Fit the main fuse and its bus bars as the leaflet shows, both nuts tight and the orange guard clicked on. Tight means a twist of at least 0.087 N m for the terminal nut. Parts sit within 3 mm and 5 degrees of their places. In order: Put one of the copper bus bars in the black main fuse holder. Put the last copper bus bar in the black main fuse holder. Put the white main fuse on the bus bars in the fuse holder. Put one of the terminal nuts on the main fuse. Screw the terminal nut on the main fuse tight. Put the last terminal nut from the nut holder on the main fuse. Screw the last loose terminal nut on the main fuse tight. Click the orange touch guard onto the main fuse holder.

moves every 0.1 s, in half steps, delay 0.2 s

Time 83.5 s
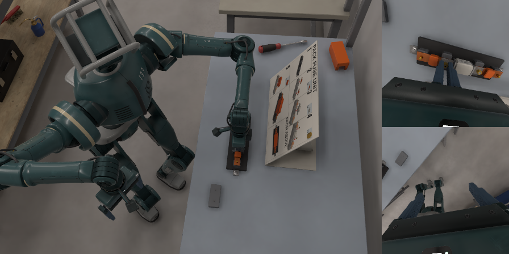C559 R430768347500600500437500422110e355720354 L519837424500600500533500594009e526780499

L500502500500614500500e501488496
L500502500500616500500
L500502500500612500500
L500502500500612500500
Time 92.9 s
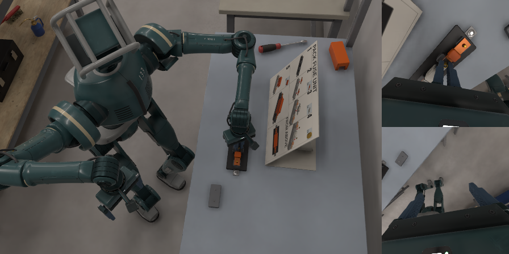C559 R430768347500600500437500422110e355720354 L519838424500600500407500464009e526773499

hold
hold
L498496500
L500486500
L500480500500482500500
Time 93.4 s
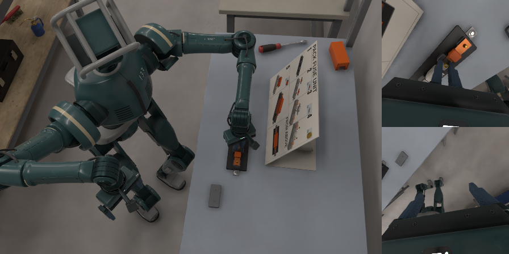C559 R430768347500600500437500422110e355720354 L519838424500600500407500463014e526773499

L500488500500438500500
L500500500500402500500e500498500
L500504500500390500500
L500500500500386500500
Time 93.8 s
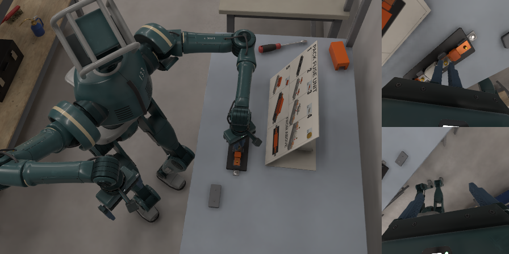C559 R430768347500600500437500422110e355720354 L519835424500600500423500436014e526772499

L500500500500386500500
L500500500500386500500
L500500500500386500500e500496498
L500500500500386500500
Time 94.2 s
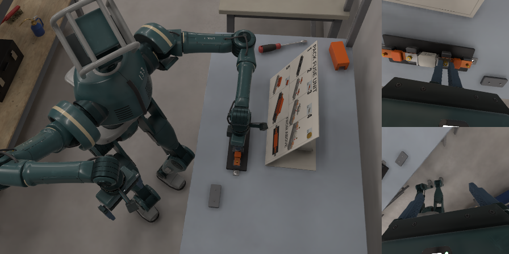C559 R430768347500600500437500422110e355720354 L519835425500600500499500400014e526773499

L499498498500388500500
L498500500500386500500
L500500500500386500500
L502500500500386500500
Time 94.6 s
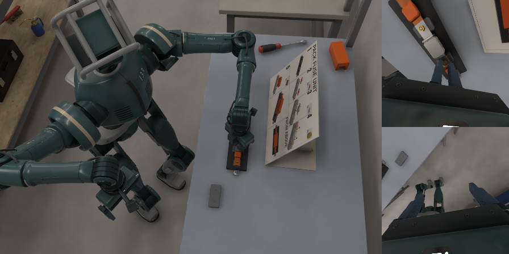C559 R430768348500600500437500422110e355721354 L519835425500600500576500435014e526773499

L502500500500388500500
L500500500500386500500
L500500502500386500500e500496500
L498500501500388500500
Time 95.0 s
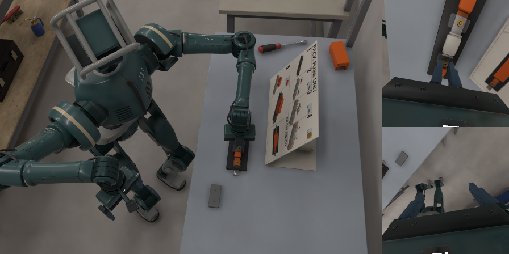C559 R430768347500600500437500422110e355721354 L519835425500600500599500517014e526775499

L498500500500388500500
L500502500500386500500
L500500500500384500500
L500500500500384500500
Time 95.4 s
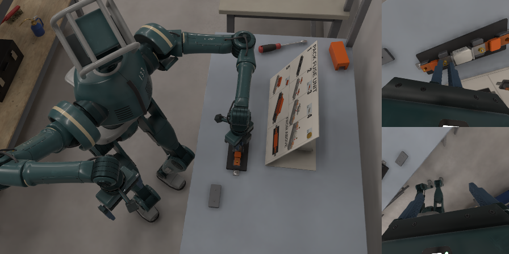C559 R430768347500600500437500422110e355720354 L518835425500600500551500586014e526775499

L500500500500388500500
L500500500500388500500
L500500502500388500500e500498500
L500504502500402500500
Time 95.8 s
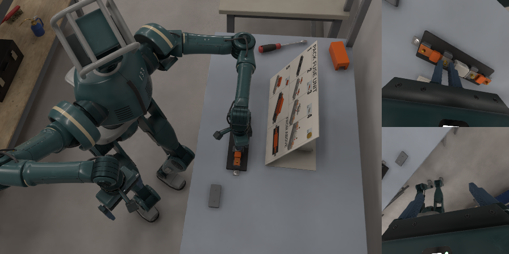C559 R430768347500600500437500422110e355720354 L518835424500600499467501594014e526777500

L500514500500450500500
L499520498
L499512498500498500500
L498502500500500500486
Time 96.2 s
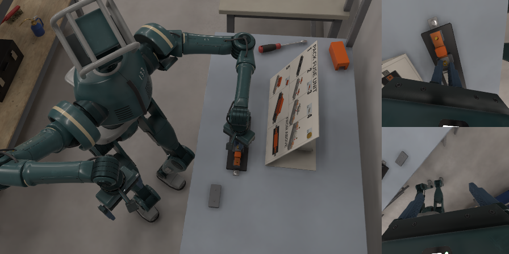C559 R430768347500600500437500422110e355720354 L518837425501600500422501563014e526777499

L500498500
hold
hold
L500498502500518500500
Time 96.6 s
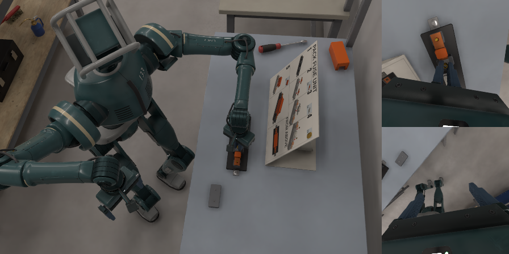C559 R430768347500600500437500422110e355720354 L518838424500600500422501563009e526778499

L500500502500562500500
L500500502502600500500
L500498500502612500500
L500498500500612500500
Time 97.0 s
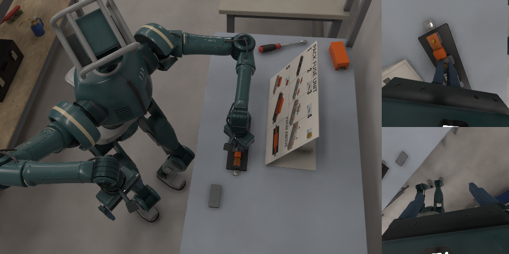C559 R430768347500600500437500422110e355720354 L518838424500600500446501584009e526777499

L500498500500614500500
L500498500500614500500
L500498500500614500500e501488502
L500498500500612500500
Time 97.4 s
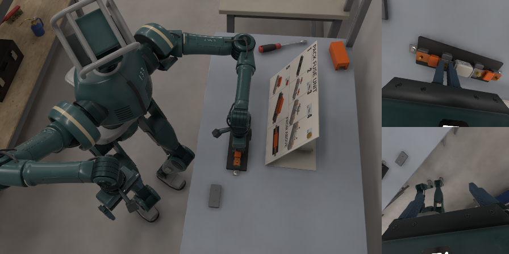C559 R430768347500600500437500422110e355720354 L518838425500600500529500596009e526777499

L500498500500612500500
L500498500500614500500
L500498500500614500500
L500498500500614502500
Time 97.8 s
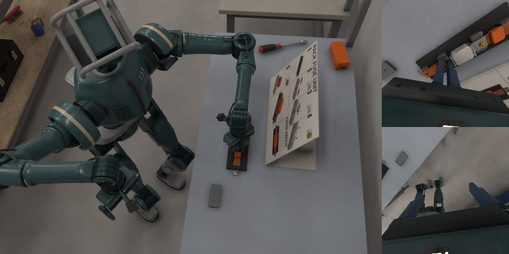C559 R430768347500600500437500422110e355720354 L518838425500600500592500540009e526775499

L500498500500614502500e500492498
L500498500500616500500
L500498500500614500500
L500498500500614500500
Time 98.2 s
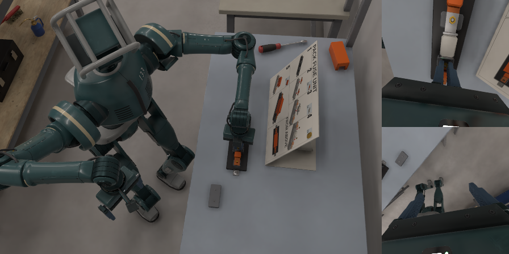C559 R430768347500600500437500422110e355720354 L519838425500600500589500455009e526774499

L500498500500614500500
L500498500500612500500
L500498500500612500500e500490498
L500498500500614500500
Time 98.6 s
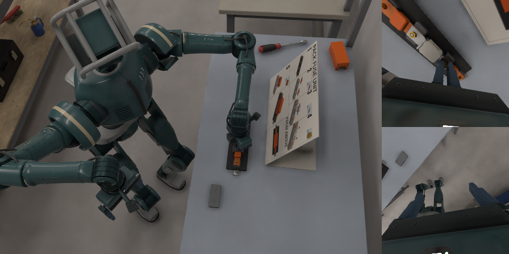C559 R430768347500600500437500422110e355720354 L519838425500600500523500403009e526774499

L500498500500614500500
L500498500502614500500
L500498500500614500500
L500498500500596500500
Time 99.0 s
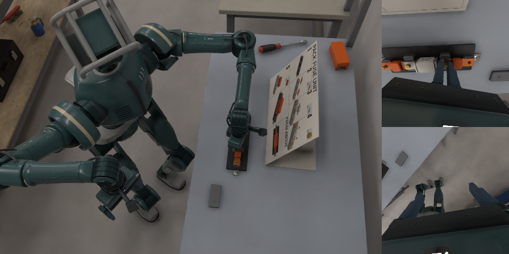C559 R430768347500600500437500422110e355720354 L519838424500600500440500420009e526773499

L500498500500550500500
hold
hold
hold
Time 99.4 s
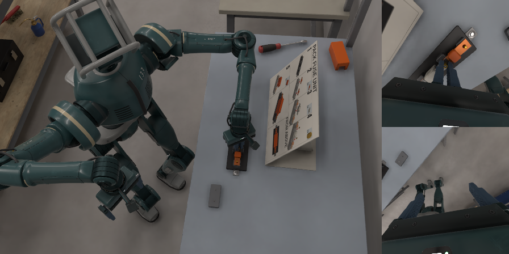C559 R430768347500600500437500422110e355720354 L519838424500600500407500464009e526773499

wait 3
L500496500
hold
hold
L500496500500500498515
L500496500500500498505
hold
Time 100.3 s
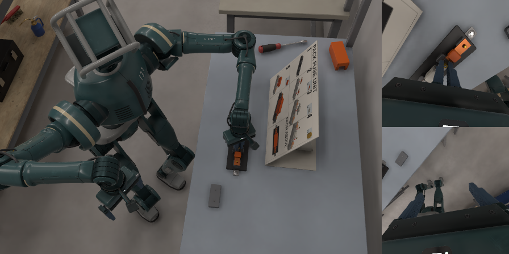C559 R430768347500600500437500422110e355720354 L519838424500600500407500463014e526772499

hold
hold
hold
L498496501
L498484501
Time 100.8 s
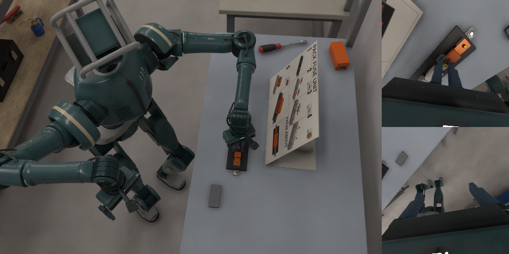C559 R430768347500600500437500422110e355720354 L519837424501600500407501464014e526772498

L500480500500482500500
L500488500500438502500e500488498
L500498500500402502500
L502500499500388500500
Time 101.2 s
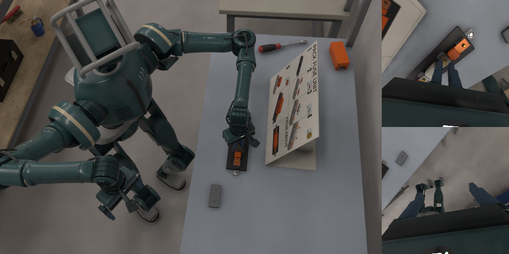C559 R430768347500600500437500422110e355720354 L518834424500600500417500445014e526770499

L502500500500386500500
L500500500500386500500
L500498500500386500500
L500498500500386500500
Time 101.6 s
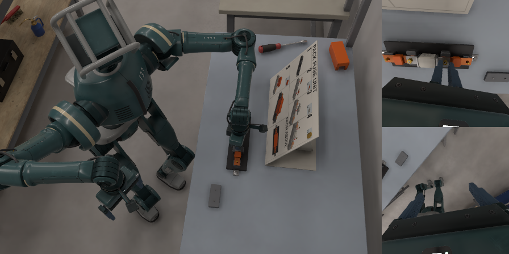C559 R430768348500600500437500422110e355720354 L519834424500600500488500401014e526771499

L500500500500386500500
L500502500500388500500e500498500
L502500500500388500500
L502500500500386500500
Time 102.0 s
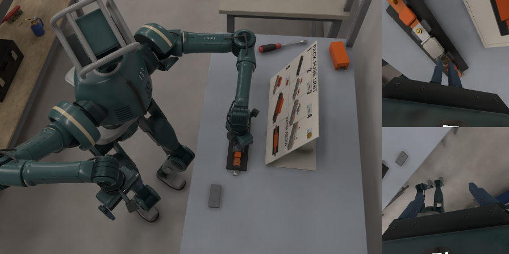C559 R430768348500600500437500422110e355720354 L519834425500600500569500427014e526772499

L500502500500384500500
L500502500500388500500
L500500500500388500500
L500500500500386500500e500500500
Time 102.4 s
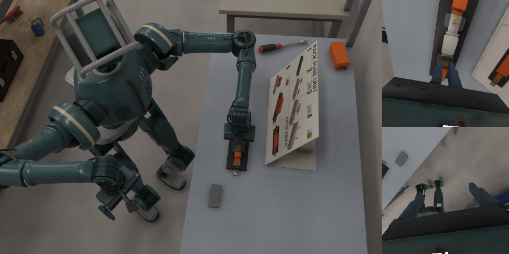C559 R430768347500600500437500422110e355720354 L519835425500600500600500506014e526773499

L500502502500386500500
L500500500500386500500
L500500500500386500500
L500500500500386500500e500500500
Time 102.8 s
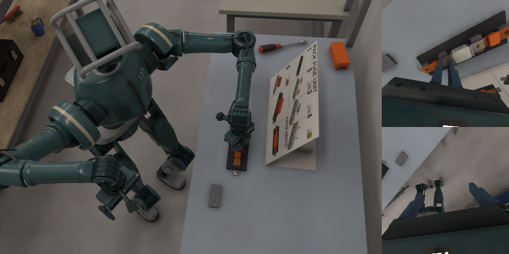C559 R430768347500600500437500422110e355720354 L519835425500600500560500580014e526773499

L500500500500386500500
L498500500500386500500
L498502500500386500500
L500500500500388500500e500502500
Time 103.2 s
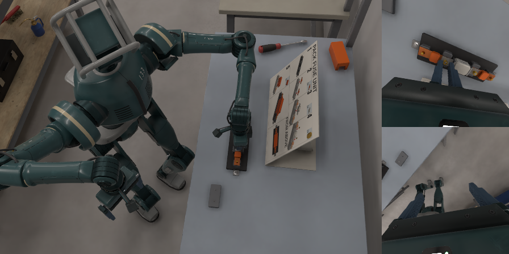C559 R430768347500600500437500422110e355720354 L518835425500600499476501597014e526774499

L500504500502406500500
L500516502500448500500
L498522501500484500500
hold
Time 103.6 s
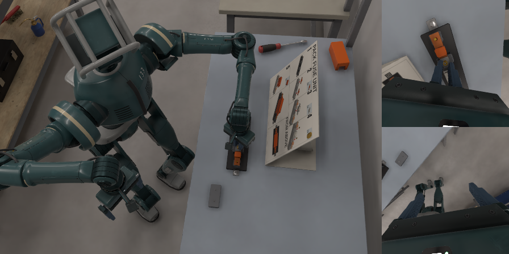C559 R430768347500600500437500422110e355720354 L518836424500600500422500563014e526775499

L500502500500502500486
hold
hold
hold
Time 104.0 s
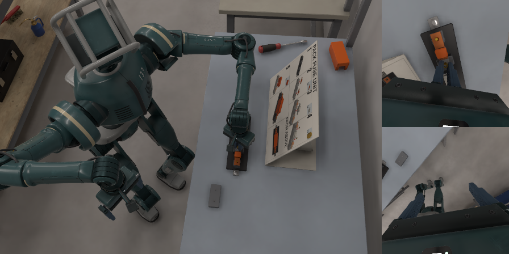C559 R430768347500600500437500422110e355720354 L518838424501600500422501563009e526776499

L498498501500518500500
L498498501500562500500
L500498502502600500500
L500498502502612500500e501488496
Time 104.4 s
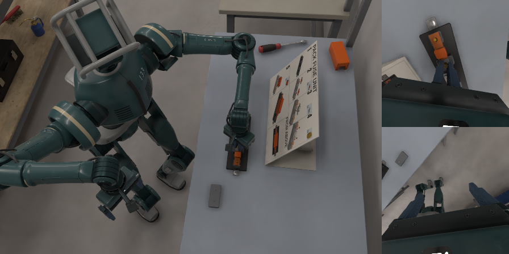C559 R430768347500600500437500422110e355720354 L518838424501600499437501578009e526776499

L500496502500614500500
L500496502500616500500
L500496502500616500500
L500496502500616500500
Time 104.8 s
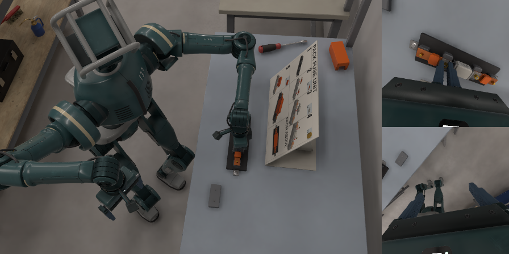C559 R430768347500600500437500422110e355720354 L518838424500600499518501598009e526775499

L500496500500614500500
L500496500500614500500
L500496500500616498500e501488496
L500496500500616498500
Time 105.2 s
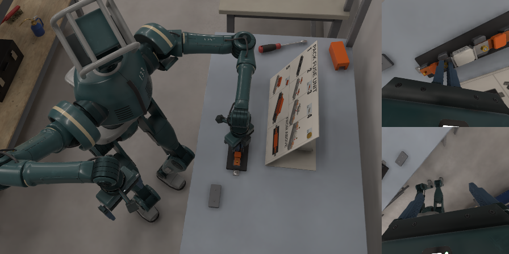C559 R430768347500600500437500422110e355720354 L518838424500600499587501550009e526774499

L500496500500614500500
L502496500500612500500
L502496500500614500500
L502496500500614500500
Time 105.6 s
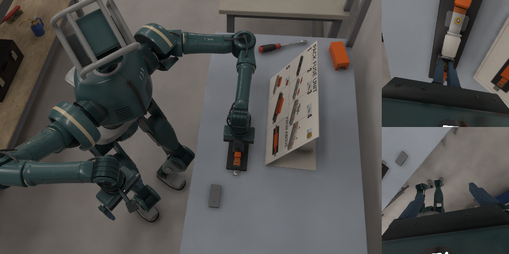C559 R430768347500600500437500422110e355721354 L519838425500600500594500465009e526773499

L502496500500614500500e500490498
L502496500500614500500
L502496500500614498500
L502496500500614498500
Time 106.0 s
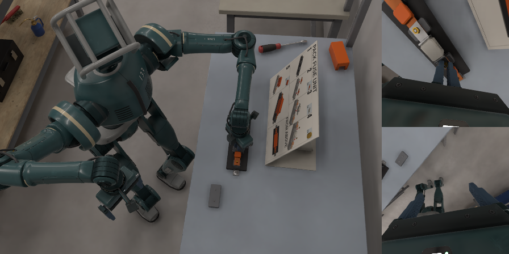C559 R430768347500600500437500422110e355720354 L519838424499600500533500406009e526772498

L502496500500614500500
L502496500500612500500
L502496500500612500500e500488498
L502496500500616500500
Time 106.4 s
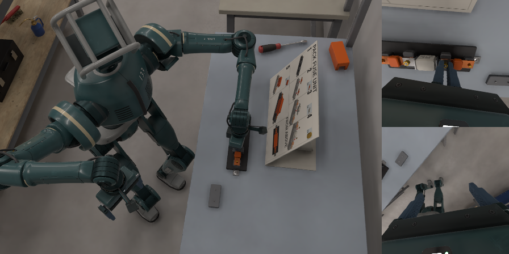C559 R430768347500600500437500422110e355721354 L519838424500600500450500414009e526772498

L500496500500598500500
L500496500498552500500
hold
hold
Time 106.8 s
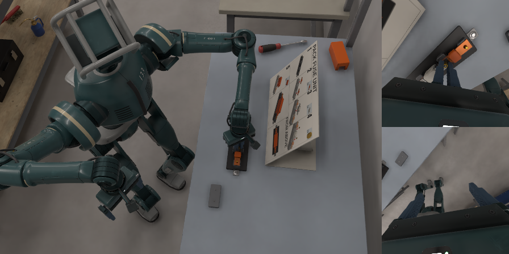C559 R430768347500600500437500422110e355721354 L519838424500600500407500463009e526771498

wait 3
L500494500
hold
hold
L500494500500500500514
L500494500500500500505
hold
hold
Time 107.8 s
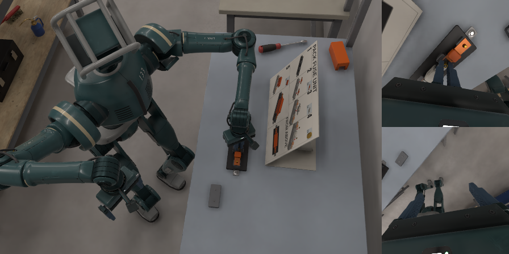C559 R430768347500600500437500422110e355720354 L519837424500600499407500463016e526771499

L500498500
L500484502
L500478500500482500500
L500490500500438500500
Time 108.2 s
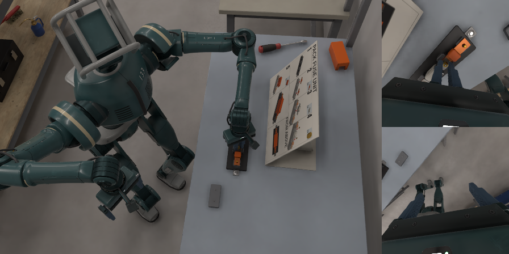C559 R430768347500600500437500422110e355721354 L519836424500600500407500463014e526770499

L500500500502402500500
L500504500502388500500
L500502500500386500500
L500500500500386500500e500498500
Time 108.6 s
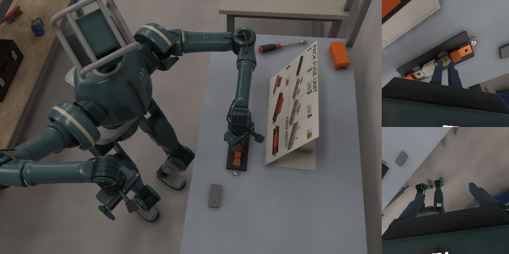C559 R430768347500600500437500422110e355721354 L519834424500600500439500421014e526770499

L500500500500386500500
L500500498500388500500
L499500498500388500500
L500500500500388500500e500500500
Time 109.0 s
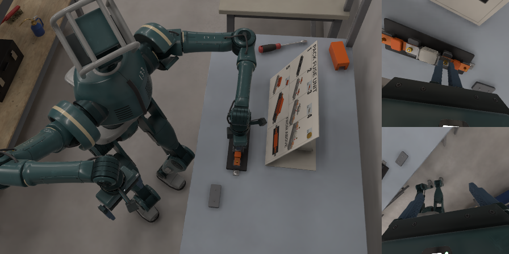C559 R430768347500600500437500422110e355720354 L519835425500600500521500402014e526771499

L500500500500388500500
L500500500500388500500
L498500500500384500500
L500500502500386500500e500498500
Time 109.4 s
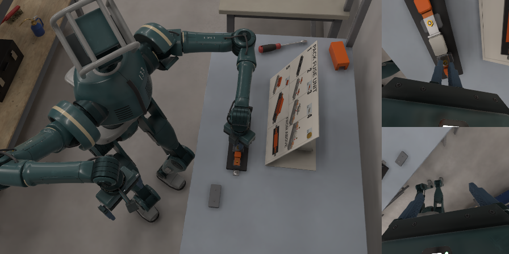C559 R430768347500600500437500422110e355720354 L519834424499600500588500453014e526771499

L500500502500386500500
L500500500500386500500
L500500500500386500500
L500500500500386500500
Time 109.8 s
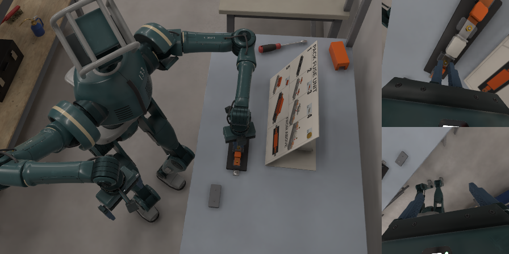C559 R430768347500600500437500422110e355720354 L518835425500600500593501537014e526771499

L500500500500386500500e500496498
L500500500500386500500
L500500498502386500500
L500500498500386500500
